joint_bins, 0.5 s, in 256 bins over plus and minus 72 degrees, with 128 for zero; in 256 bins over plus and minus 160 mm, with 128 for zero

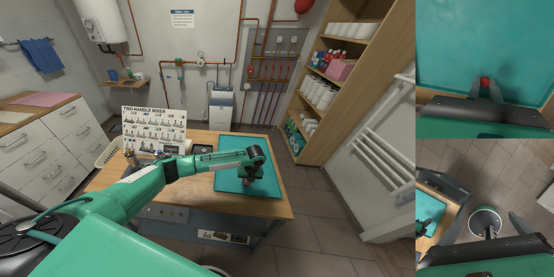R joints 100 83 -83 124 -79 103 -104, 420 -422 1141, 0 0 -100, -57 -82 0, 110. L joints 55 11 -70 84 54 -97 80, 573 -21 850, 0 0 -100, 27 -96 0, 21. Torso joints 688. Base. Camera 134 27 1488, 71 27 -65, 35 -94 0

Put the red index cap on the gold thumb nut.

128 128 128 128 128 128 128 255 135 130 132 137 135 118 132 36 129 128 128 128
